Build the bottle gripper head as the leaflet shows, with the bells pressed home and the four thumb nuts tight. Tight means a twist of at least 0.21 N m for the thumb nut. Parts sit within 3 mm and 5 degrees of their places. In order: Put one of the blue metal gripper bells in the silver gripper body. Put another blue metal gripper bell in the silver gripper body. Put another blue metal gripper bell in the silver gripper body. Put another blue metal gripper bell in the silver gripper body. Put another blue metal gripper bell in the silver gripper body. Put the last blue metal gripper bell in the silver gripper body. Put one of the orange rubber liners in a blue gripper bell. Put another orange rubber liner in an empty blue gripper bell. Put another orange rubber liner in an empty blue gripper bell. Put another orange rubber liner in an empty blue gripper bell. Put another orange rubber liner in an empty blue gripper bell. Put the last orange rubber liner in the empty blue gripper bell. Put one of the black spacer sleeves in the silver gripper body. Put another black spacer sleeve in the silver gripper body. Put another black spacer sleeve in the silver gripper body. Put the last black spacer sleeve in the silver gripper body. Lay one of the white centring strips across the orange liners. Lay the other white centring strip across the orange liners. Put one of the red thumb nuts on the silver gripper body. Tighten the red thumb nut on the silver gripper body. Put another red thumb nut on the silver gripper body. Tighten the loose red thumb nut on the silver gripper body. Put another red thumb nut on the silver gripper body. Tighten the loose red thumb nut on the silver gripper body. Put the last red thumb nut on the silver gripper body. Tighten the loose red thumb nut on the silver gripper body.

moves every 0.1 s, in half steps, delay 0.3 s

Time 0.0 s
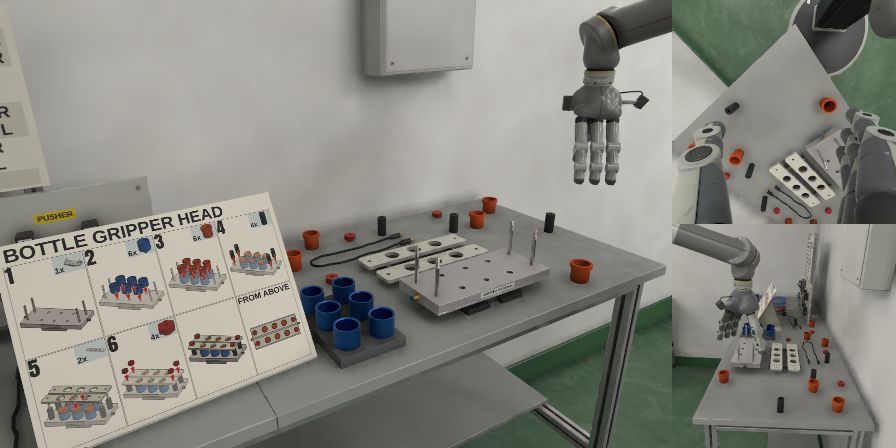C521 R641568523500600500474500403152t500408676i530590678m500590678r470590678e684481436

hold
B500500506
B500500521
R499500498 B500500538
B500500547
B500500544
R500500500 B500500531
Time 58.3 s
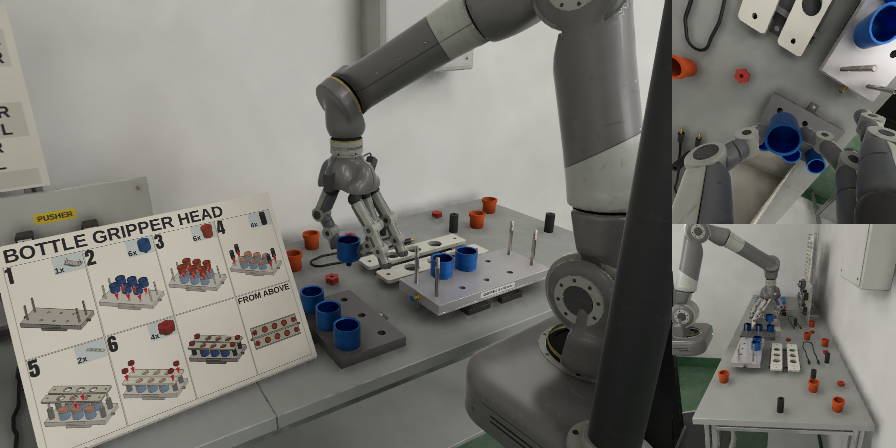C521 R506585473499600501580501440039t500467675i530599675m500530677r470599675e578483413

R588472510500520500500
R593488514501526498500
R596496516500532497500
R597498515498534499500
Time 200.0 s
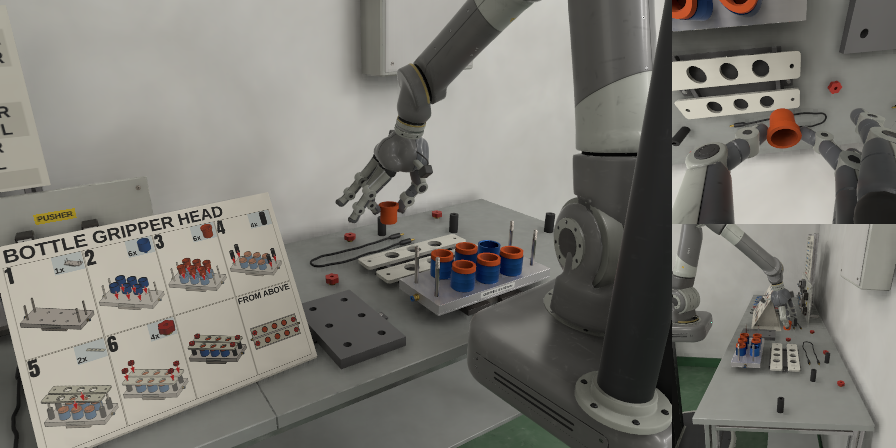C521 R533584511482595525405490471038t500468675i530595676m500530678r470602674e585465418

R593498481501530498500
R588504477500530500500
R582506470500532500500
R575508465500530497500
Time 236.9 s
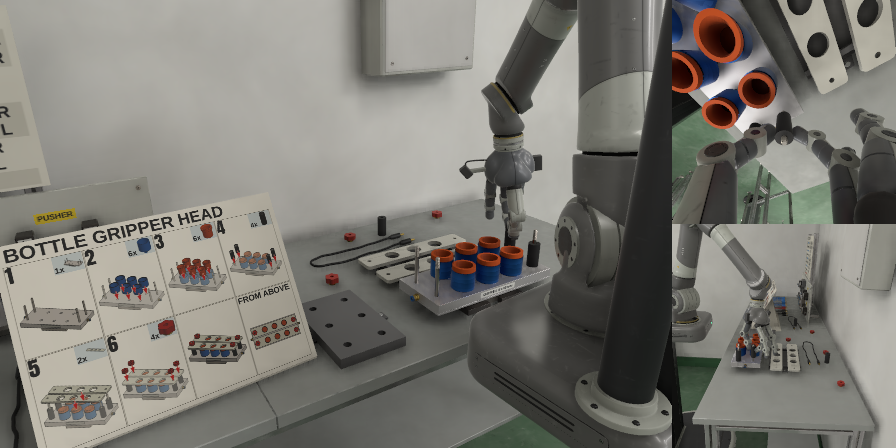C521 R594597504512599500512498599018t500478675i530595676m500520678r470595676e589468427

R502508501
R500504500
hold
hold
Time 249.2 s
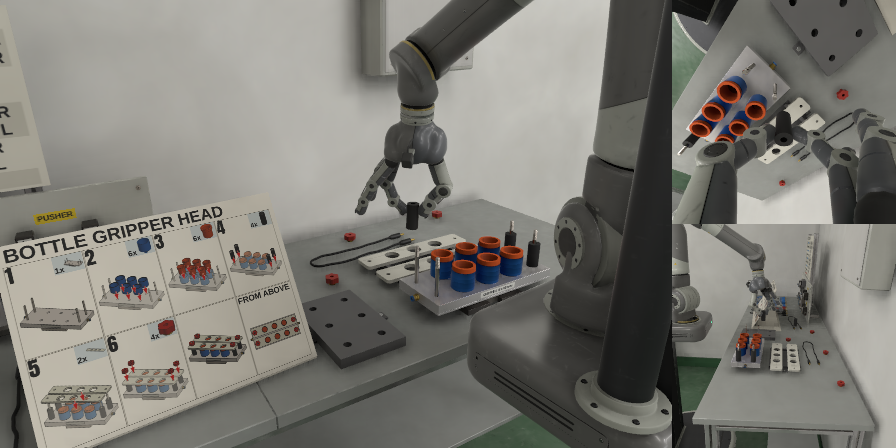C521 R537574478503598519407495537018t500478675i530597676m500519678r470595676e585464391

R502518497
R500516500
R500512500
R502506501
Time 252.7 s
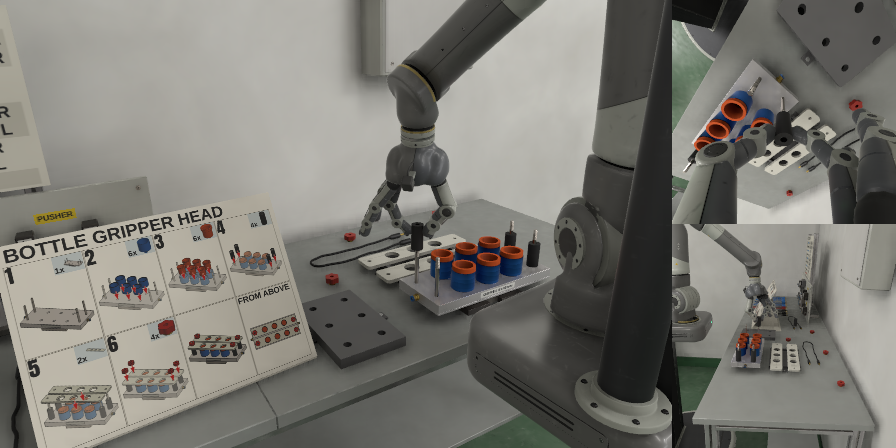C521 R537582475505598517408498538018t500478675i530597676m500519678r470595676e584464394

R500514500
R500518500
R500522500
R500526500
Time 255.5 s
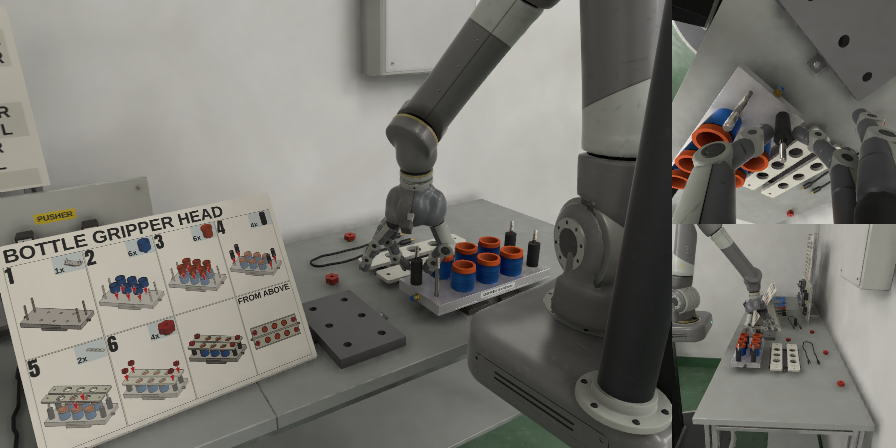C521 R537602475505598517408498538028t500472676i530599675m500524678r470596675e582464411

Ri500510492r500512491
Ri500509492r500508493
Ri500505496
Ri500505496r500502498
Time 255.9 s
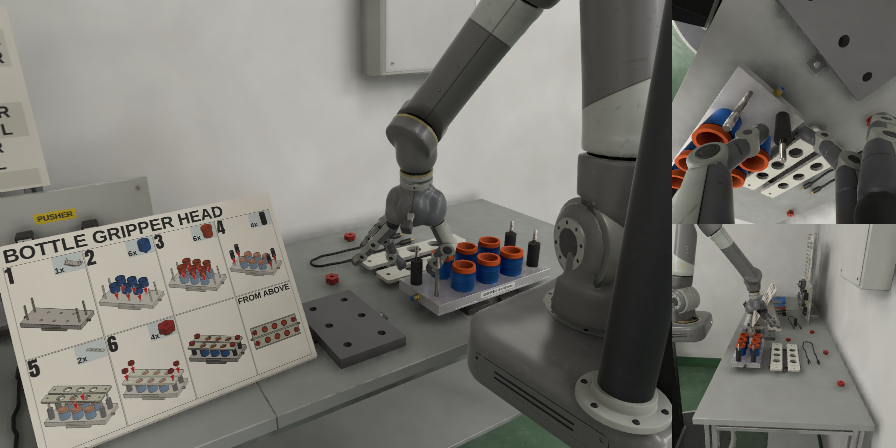C521 R537602475505598517408498538040t500467676i530618663m500530678r470620661e582464411

hold
Rr500501499
R500496500
R500492500
R501484498
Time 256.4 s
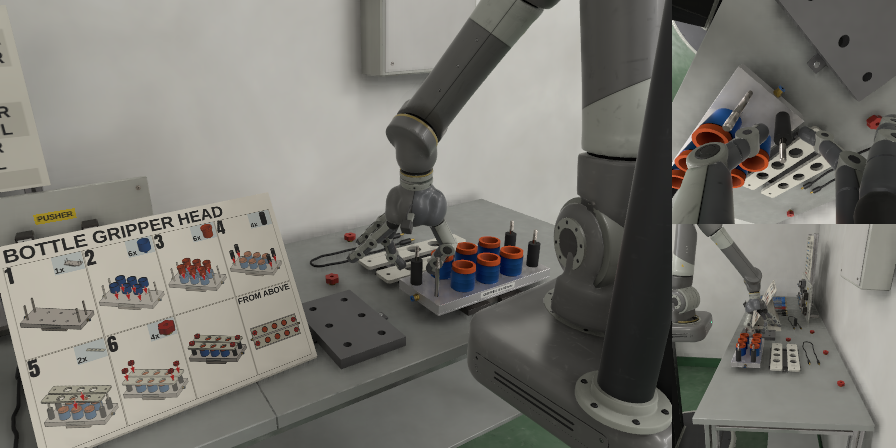C521 R537602475505598517408498538040t500467676i530623659m500530678r470624657e582464411

R504474498
R504464498
R503454500
R495448506
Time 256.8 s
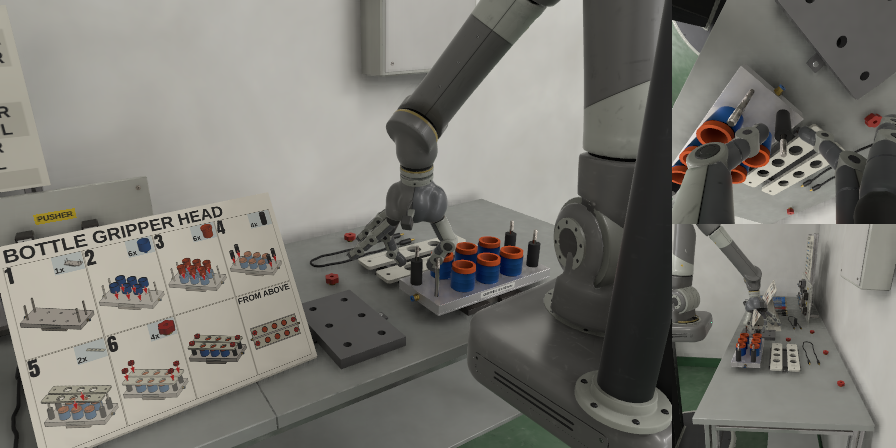C521 R538598475505598517408498538040t500467676i530623659m500530678r470624657e583464407

R486450515498496499500
R472462529498488496500t500499500m500501500
R460476542498482496500
R445488551498478496500
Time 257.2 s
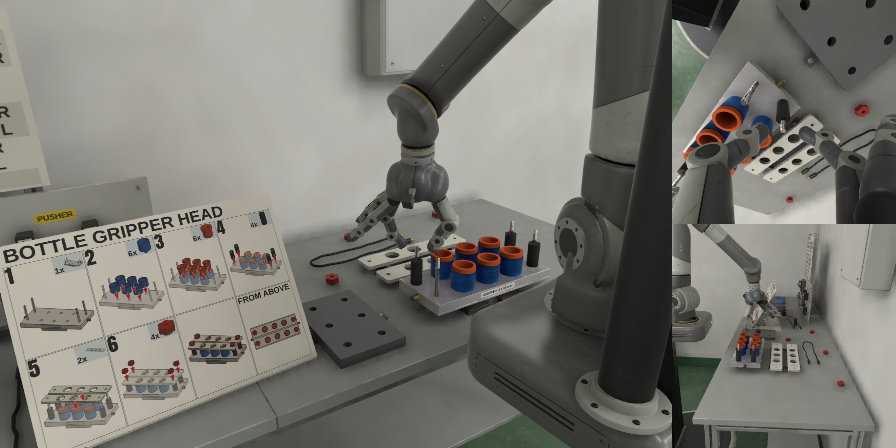C521 R536587476504598517407498537040t500467676i530623659m500530678r470624657e584464399

R434494555498472496500
R423500554498470496500e487518599
R418504550497470498500
R416506543496468499500
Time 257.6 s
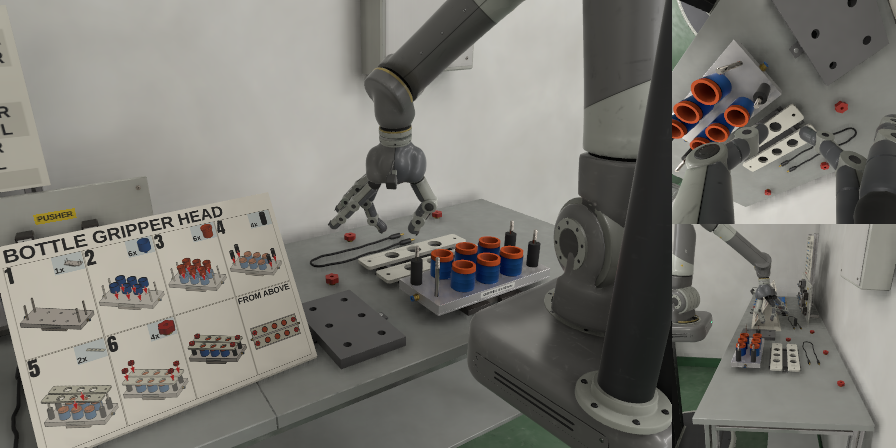C521 R525584486505599516402501520041t500467676i530623659m500531678r470624657e581465414

R413510531494466501500
R410512524494468501500
R409510523494468501500
R406508523493466502500
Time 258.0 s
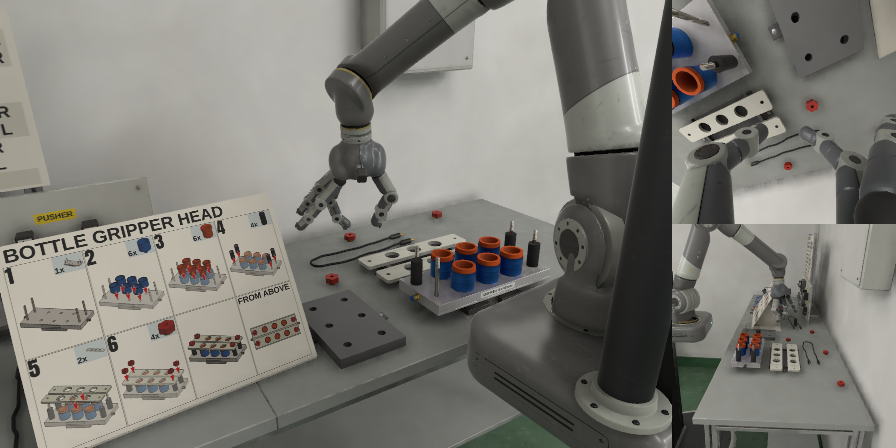C521 R504585496503599513400504493041t500466676i530623659m500531678r470624657e576471436

R405506525493466502500
R404510522495468504500
R403514514495470504500
R408518502498474503500
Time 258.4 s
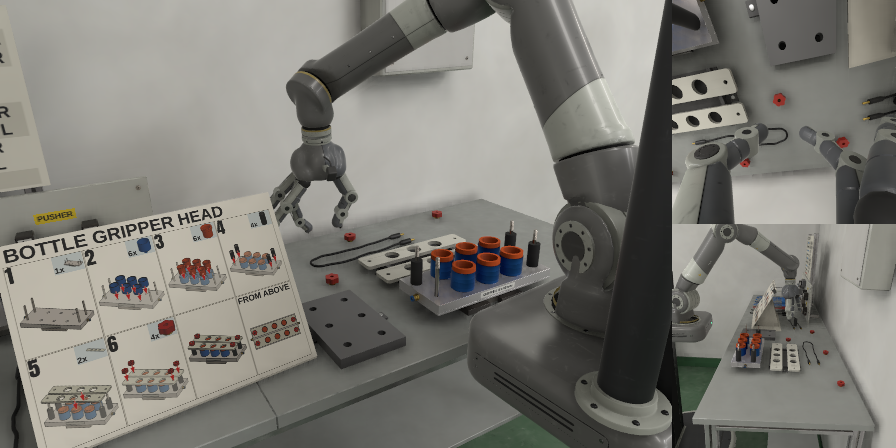C521 R485587501500600508404503471041t500466676i530623659m500531678r470624657e566482452

R413520488499480502500
R416520475500484503500
R416520468500488503500
R418520459502490501500e443538501
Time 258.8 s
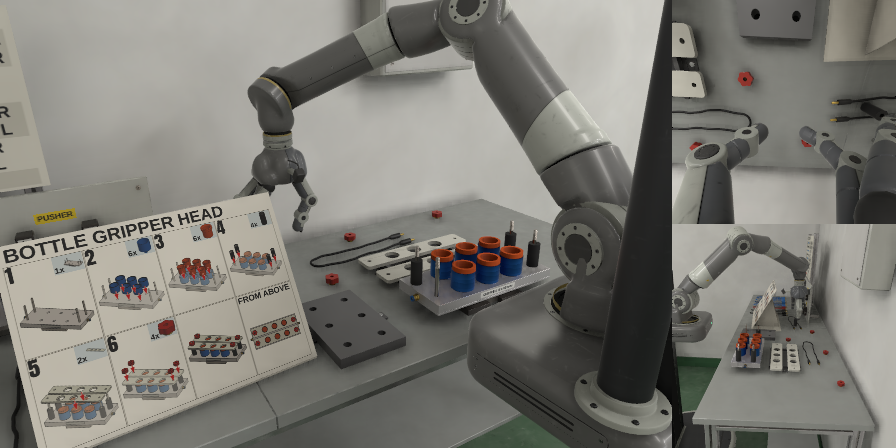C521 R465591501498600504412501452041t500466676i530623659m500531678r470624657e553493460

R420522453502490501500
R424524451502490501500
R427524454502492501500
R435524457
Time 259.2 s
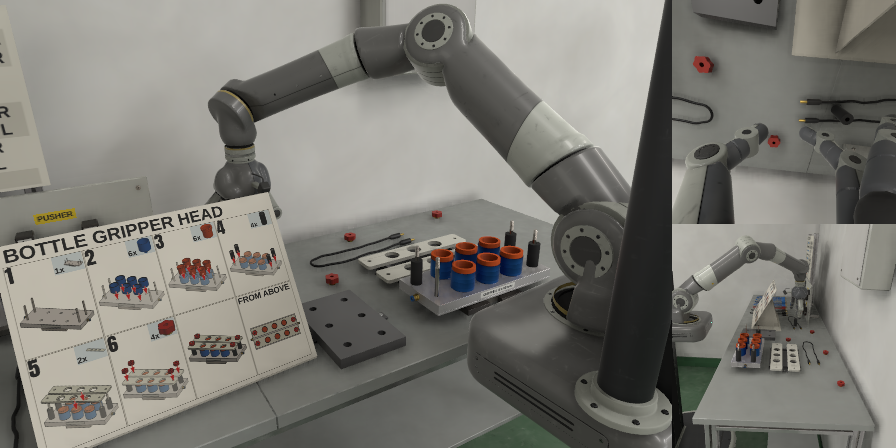C521 R447595492498600504417500445041t500466676i530623659m500531678r470624657e539502460

R443522463502498501500
R450520469
R462520478
R475518486
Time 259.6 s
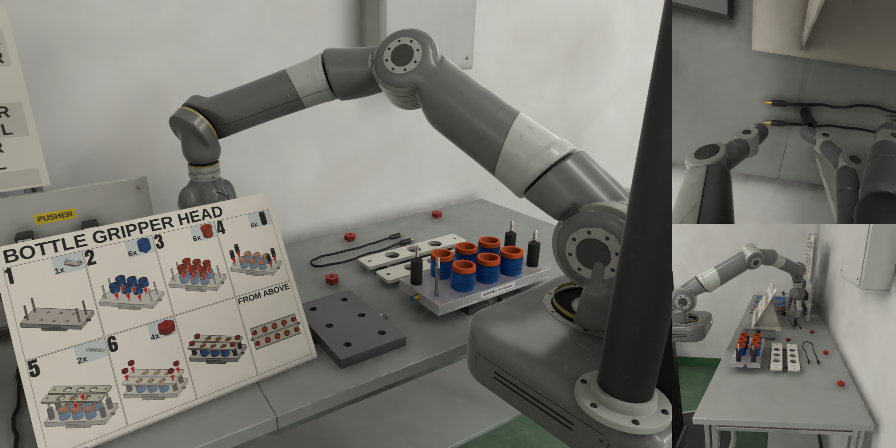C521 R432601483498600504419501441041t500466676i530623659m500531678r470624657e527511456

R486510495
R494504498499498502500
hold
hold
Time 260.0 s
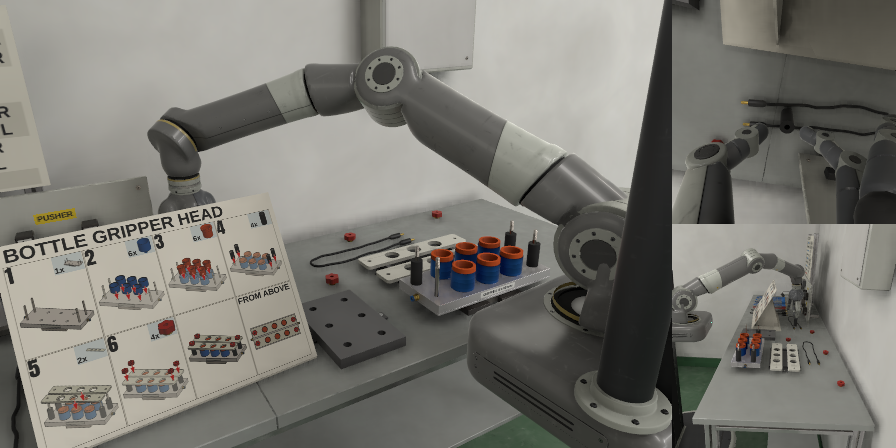C521 R426604479498600505419501441041t500466676i530623659m500531678r470624657e522515454

hold
R500506500
R499516502
R498524503
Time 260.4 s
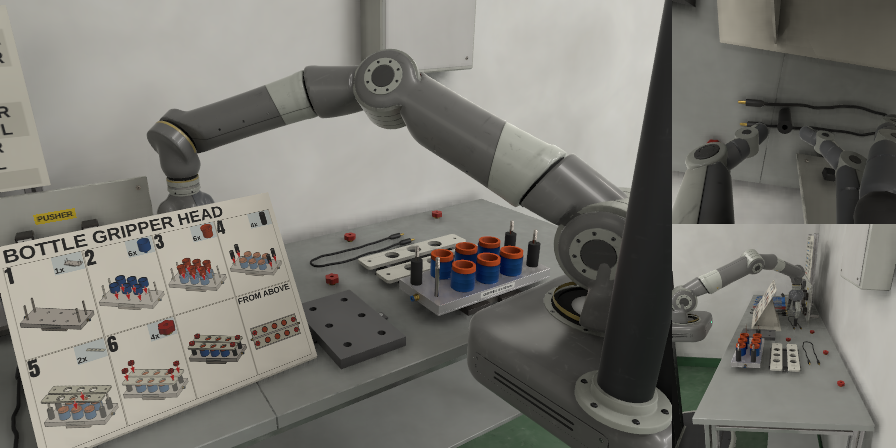C521 R425605479497600504419500441041t500466676i530623659m500531678r470624657e522516454

R498528503
R499526502
R500518500
R501510498
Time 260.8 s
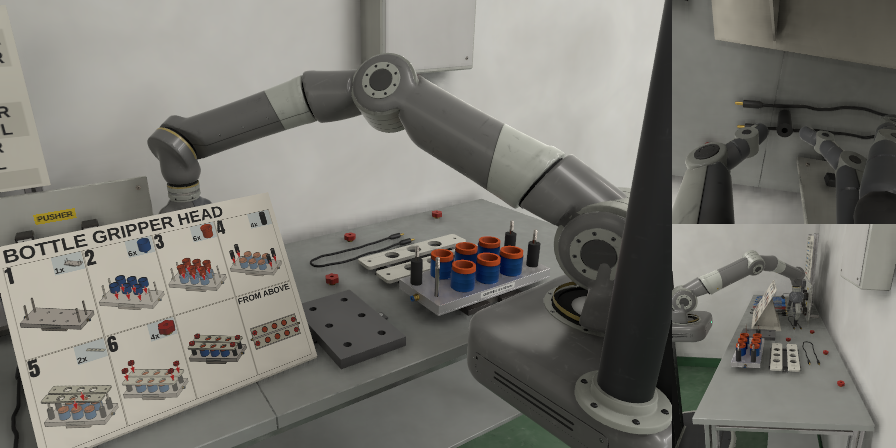C521 R425609480497600504419500441041t500466676i530623659m500531678r470624657e521518454

R501508498
hold
hold
hold
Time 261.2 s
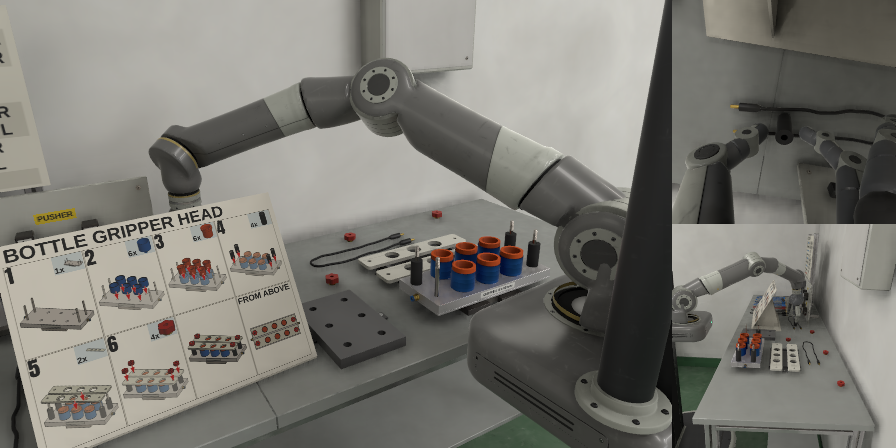C521 R425612480497600504419500441041t500466676i530623659m500531678r470624657e520519455

Rt500504500m500495500
Rt500505500
Rt500505500m500495500
Rt500505500m500495500
Rt500505500m500495500
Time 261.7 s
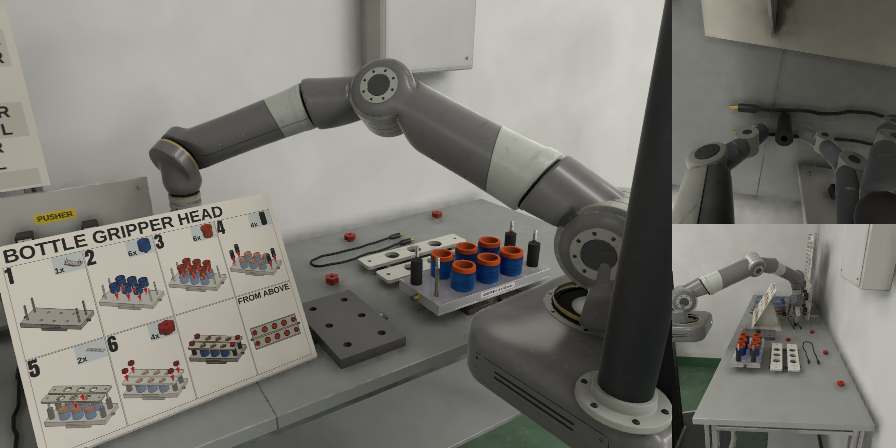C521 R425613480497600504419500441036t500469676i530623659m500528678r470624657e520519455

Rt500505500m500495500
Rt500505500m500495500
Rt500505500m500494500
Rt500502500m500499500
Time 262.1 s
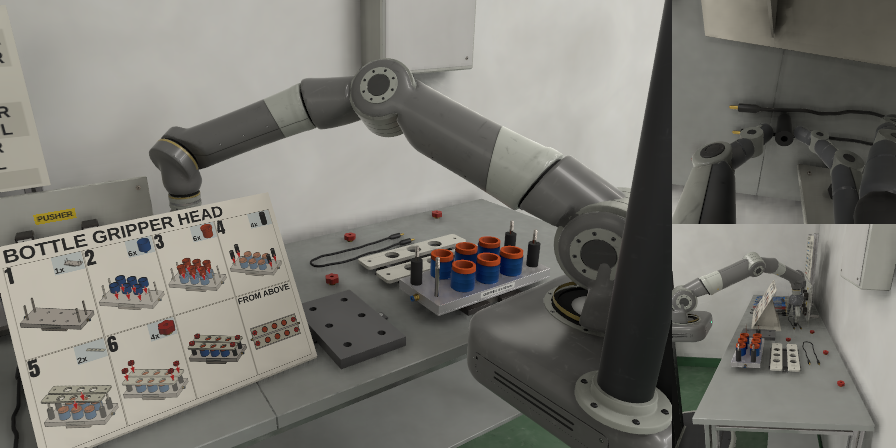C521 R425613480497600504419500441024t500475676i530623659m500522678r470624657e520519455

Rt500503499i500501499m500494498r500499501
Rt500507497i500498502m500489495r500495504
Rt500509496i500493505m500484493r500493506
Ri500491507m500485494r500492506
Rt500509497i500492506r500492506
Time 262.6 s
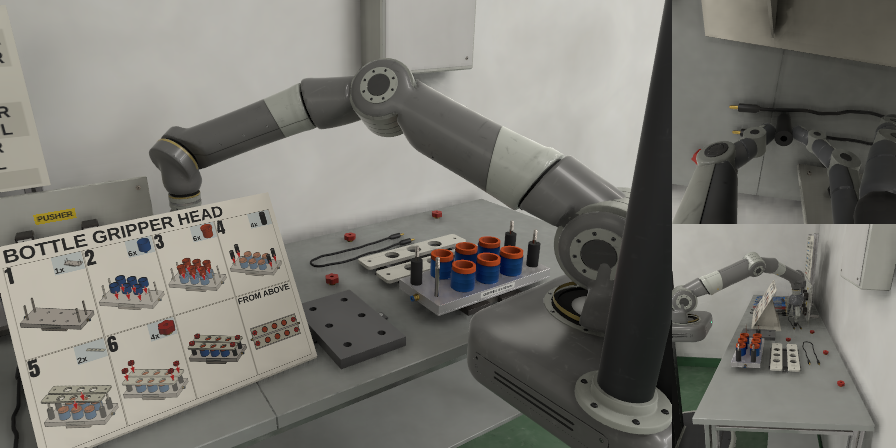C521 R425613480497600504419500441019t500477676i530622660m500520678r470623658e520519455

Ri500496503r500492506
Ri500499501r500492505
Rr500492505
Ri500499500r500492505
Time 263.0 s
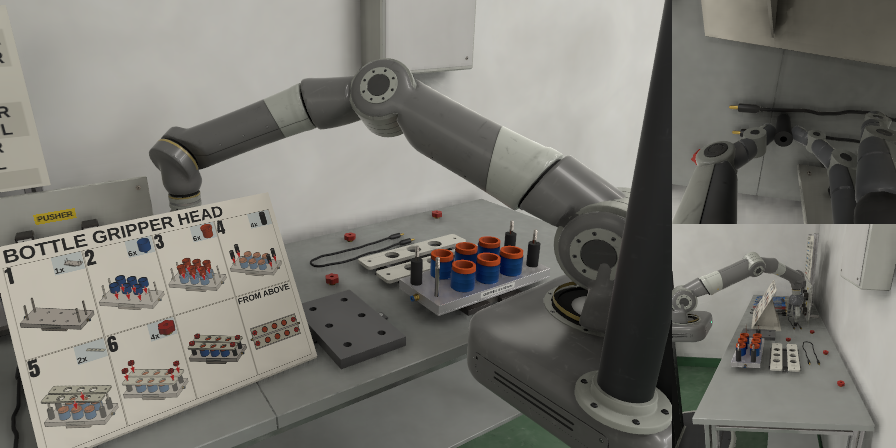C521 R425613480497600504419500441018t500478675i530608670m500519678r470613666e520519455

R499494502r500492504
R499488502i500499501r500492504
R502478501i500495503r500493504
R508468503
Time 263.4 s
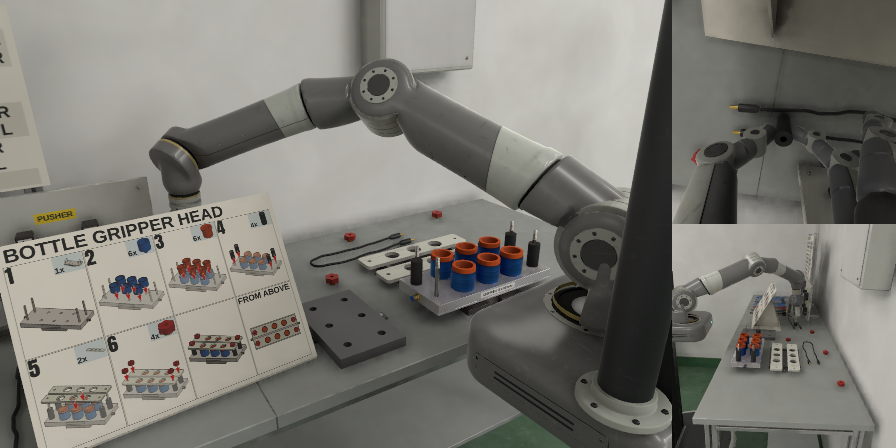C521 R425612480497600504419500441018t500478675i530607670m500519678r470603672e520519455

R520458510i500498501r500496502
R535456517i500498501
R552456528500502500500e549458518
R569460538500504500500
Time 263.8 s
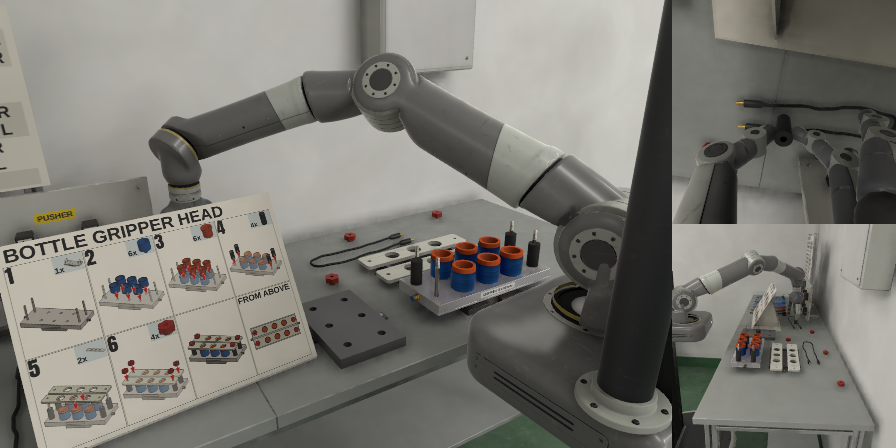C521 R427606481497600504419500441018t500478675i530603673m500519678r470596675e523515455

R579466541498506499500i500498501
R583472539498508499500
R584478542498508499500
R585480543498510499500
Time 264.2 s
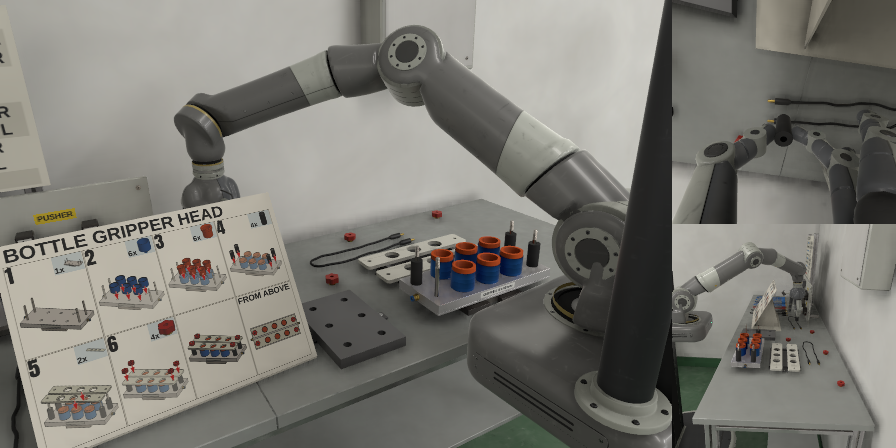C521 R441597488497600504418500443018t500478675i530602674m500519678r470595676e535505459

R587476542500512500500i500498501
R589472536500514500500
R587474519498516499500e565460492
R586478501498520499500
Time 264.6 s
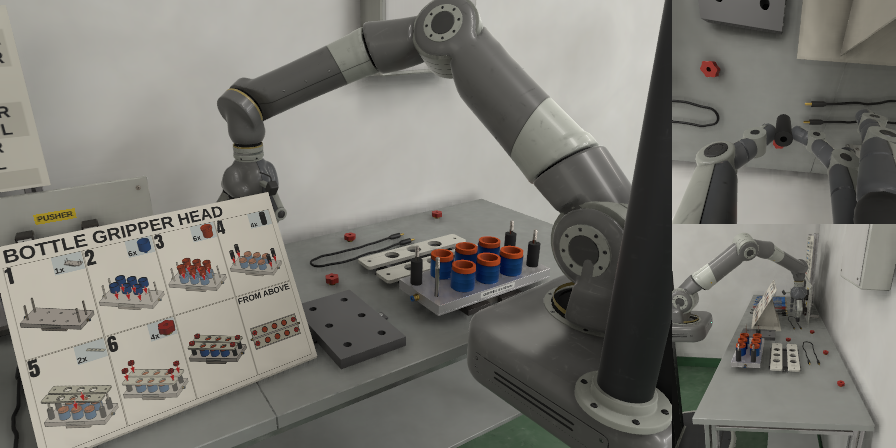C521 R459592498497600505414499449018t500478675i530601674m500519678r470595676e550495460

R586482481498526499500
R588480462497530500500
R587478453497532500500
R584476454497532500500
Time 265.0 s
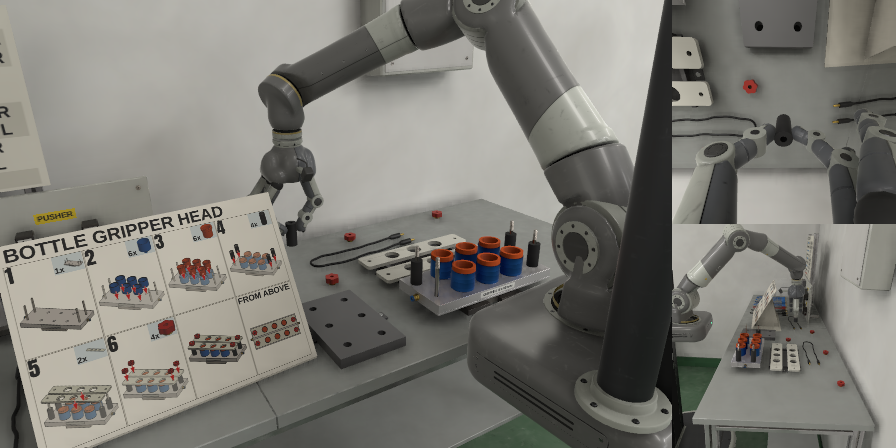C521 R479587499497600505407499463018t500478675i530599675m500519678r470595676e565484455

R583474455497532500500
R583472455498534499500
R583474455498534499500
R581476454497532500500
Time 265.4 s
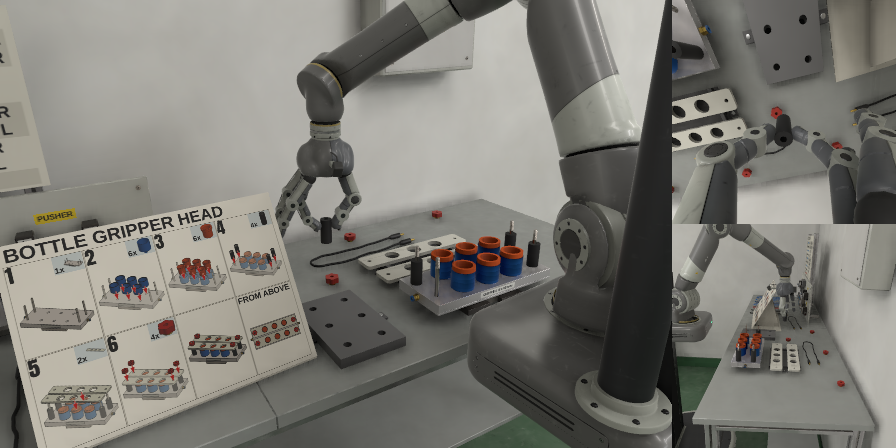C521 R497582489496600505401497487018t500478675i530599675m500519678r470595676e577472438

R584478454497530500500
R586478455497528498500
R577482456497524498500
R567486459497520498500
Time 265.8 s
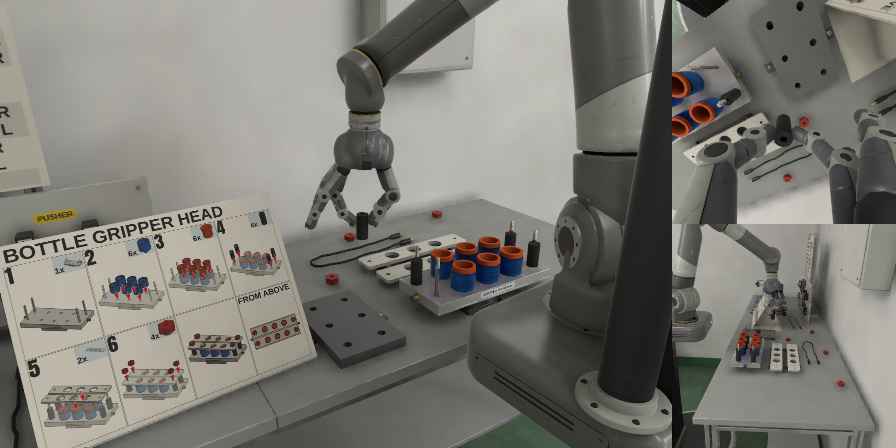C521 R516577479496600505401496512018t500478675i530599675m500519678r470595676e582465413

R561492461498514496500
R555498462498510496500
R551502464499508494500e494512432
R547504466499508494500
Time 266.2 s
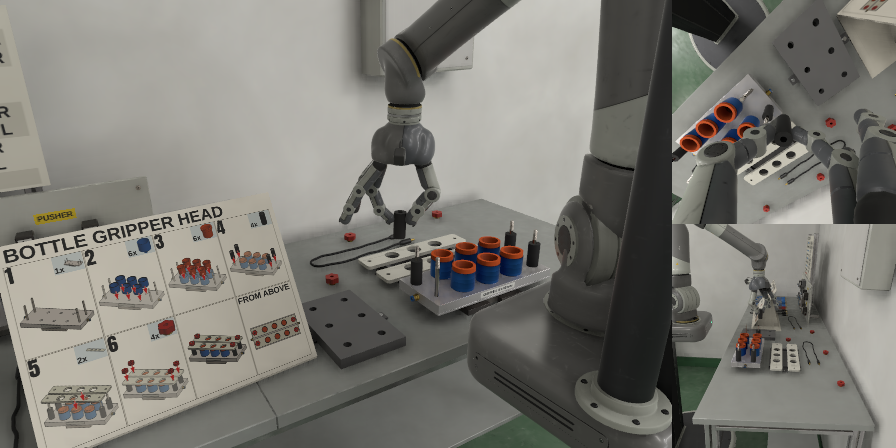C521 R532574469498600505404497527018t500478675i530599675m500519678r470595676e583464391

R538508471500506497500e517504468
R529512479500504497500e536498495
R519516489
R508514496
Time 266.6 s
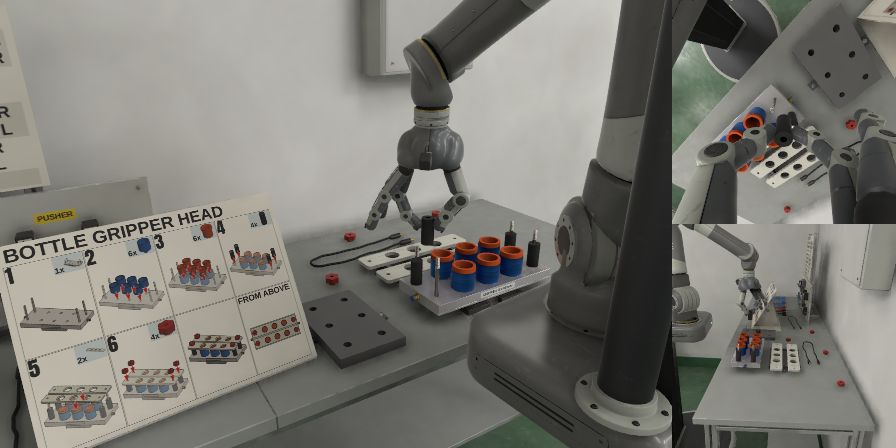C521 R542575462501600505406499533018t500478675i530599675m500519678r470595676e584466378

R501512498
R502512501
R502508501
R499504502
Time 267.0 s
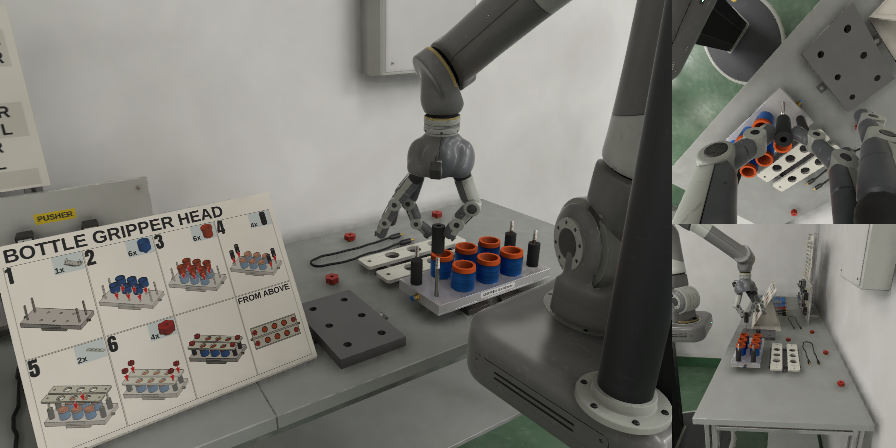C521 R544578460502600505406500534018t500478675i530599675m500519678r470595676e586466379

hold
hold
R502502501
R501502498
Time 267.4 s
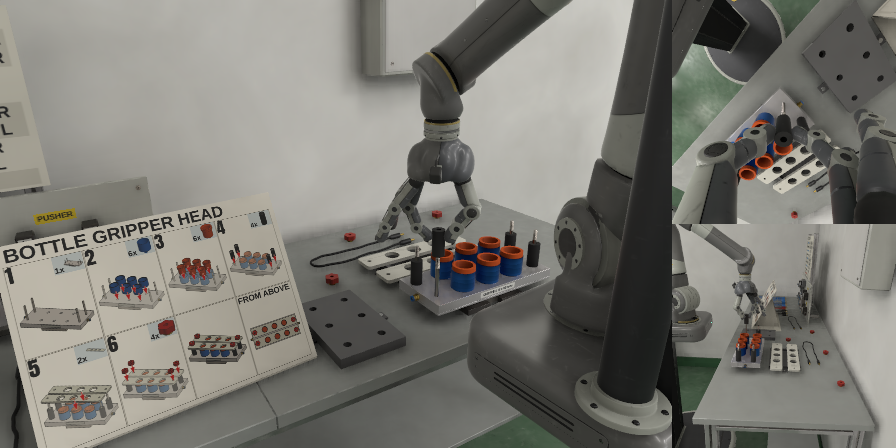C521 R545580461502600505406500534018t500478675i530599675m500519678r470595676e586466380

R501504498
R500506500
R500506500
R500506500
R501506498
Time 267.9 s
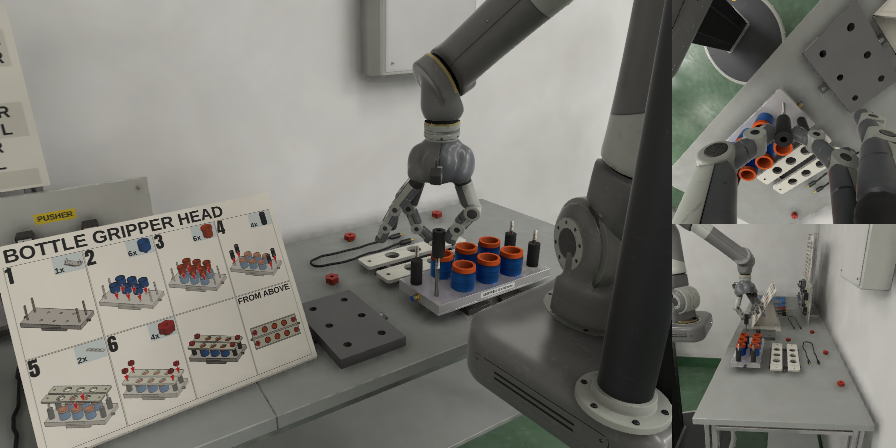C521 R545581461502600505406500534018t500478675i530599675m500519678r470595676e586466381

R500506500
hold
R500504500
R500502500
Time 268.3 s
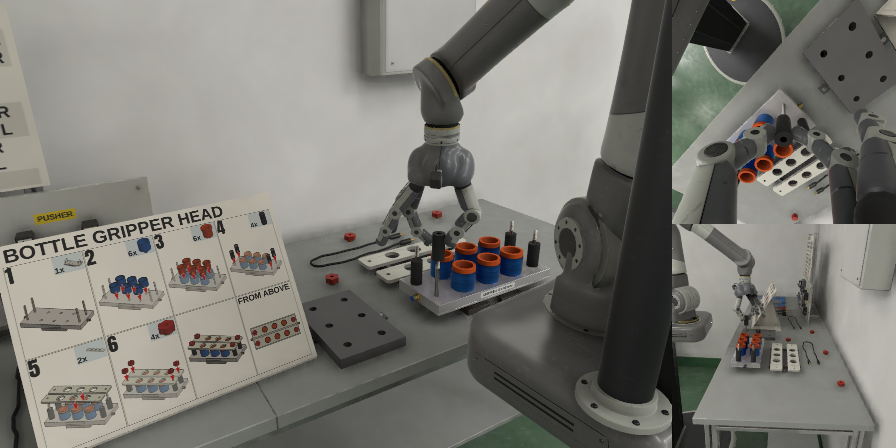C521 R545582461502600505406500534018t500478675i530599675m500519678r470595676e586466381

hold
hold
hold
R500504500
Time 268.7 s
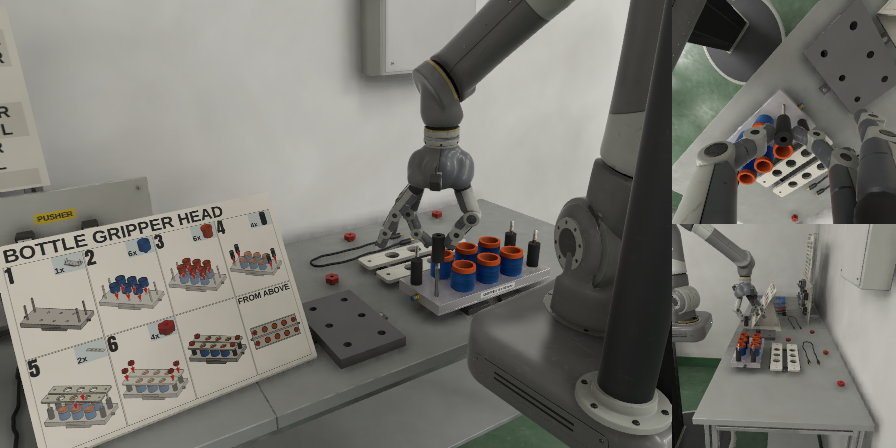C521 R545583461502600505406500534018t500478675i530599675m500519678r470595676e586466382

R502508501
R503512500
R503516500
R501518498
R502520501
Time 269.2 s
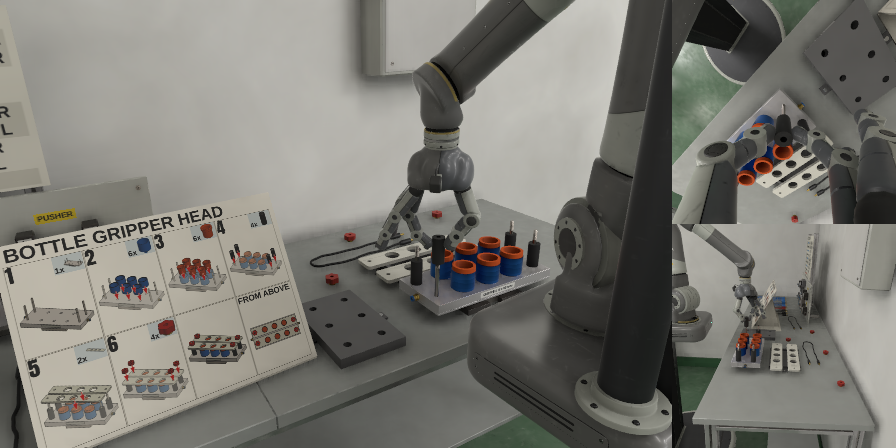C521 R545584461502600505406500534018t500478675i530599675m500519678r470595676e586465383

R503524500
R501532498
R501540498
R501540498
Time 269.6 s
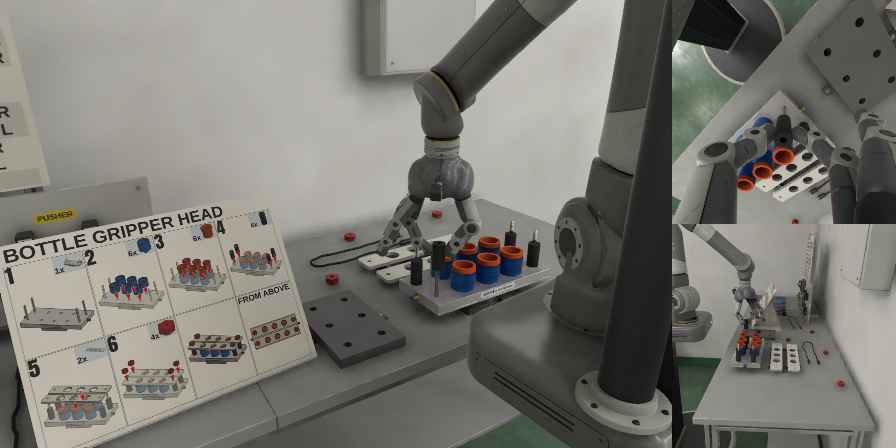C521 R545588461502600505406500534018t500478675i530599675m500519677r470595676e586465385

R501538498
R501536498
R501530498
R501526498
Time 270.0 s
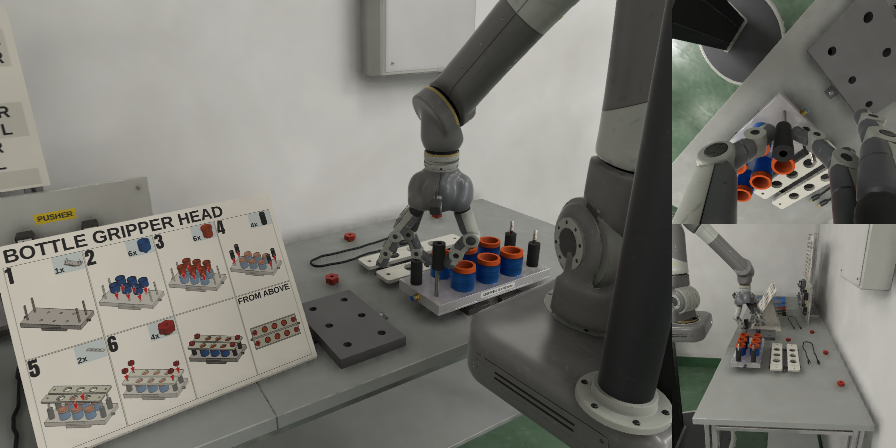C521 R545594461502600505406500534018t500478675i530599675m500519677r470595676e585464391

R500522500
R500512500
R501506498
R501504498
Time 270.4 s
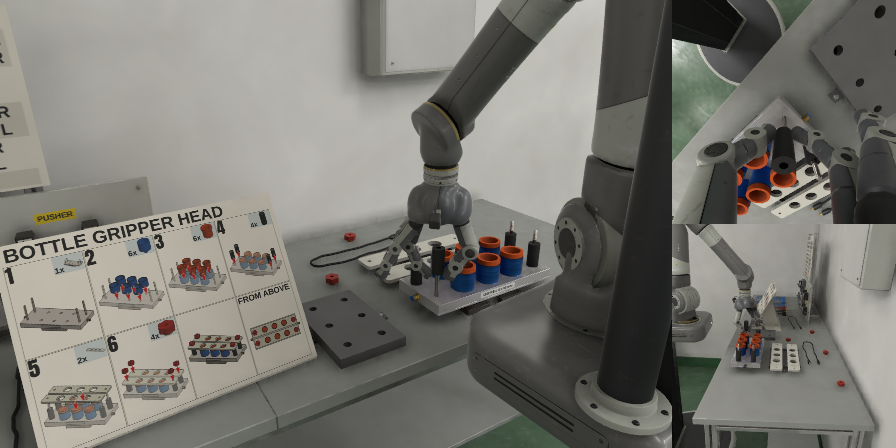C521 R545600461502600505406500534018t500478675i530599675m500519677r470595676e584464396

hold
hold
hold
R502500501
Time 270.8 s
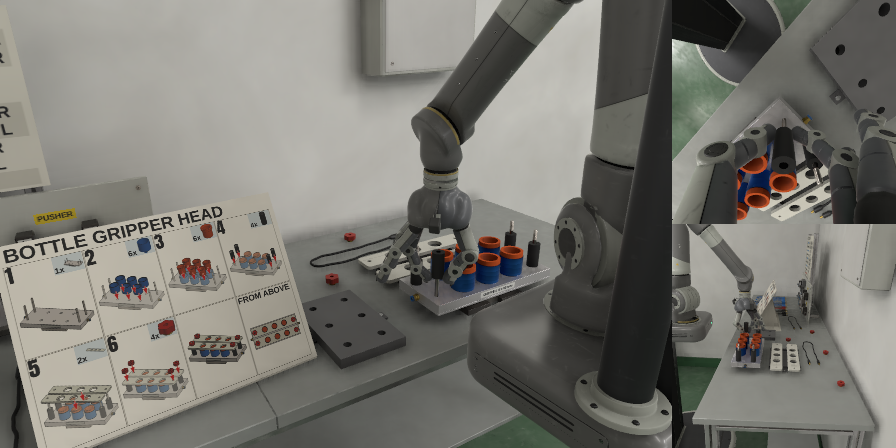C521 R545601460502600505406500534018t500478675i530599675m500519677r470595676e584464397

R500502503
R500504503
R499506502
R499510502
R499514502
R499514502
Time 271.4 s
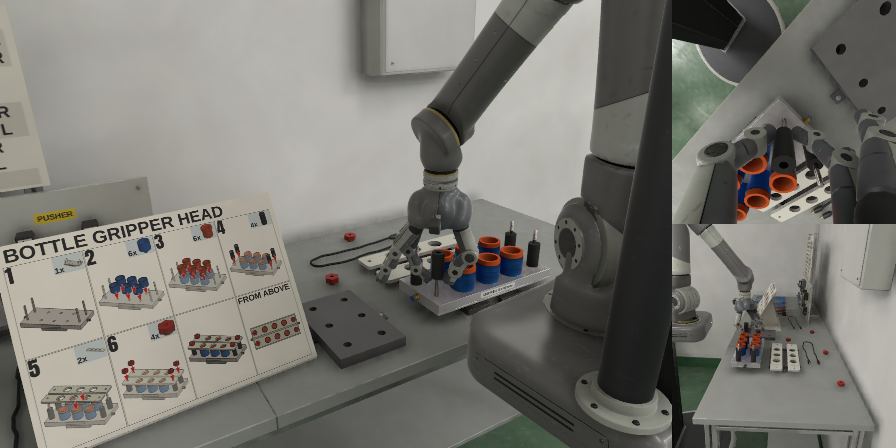C521 R545601461502600505406500534018t500478675i530599675m500519677r470595676e584464399

R499512502t500510497i500499500m500486496
R502510501
R502510501
Ri500497501
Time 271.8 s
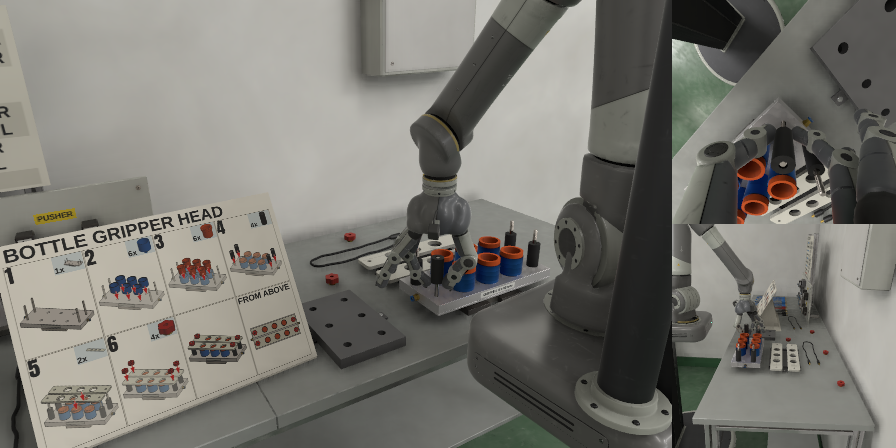C521 R545604461502600505406500534018t500478675i530599675m500519677r470595676e584464402

hold
hold
Rt500505498m500493498
Rt500501500i500502499m500499500
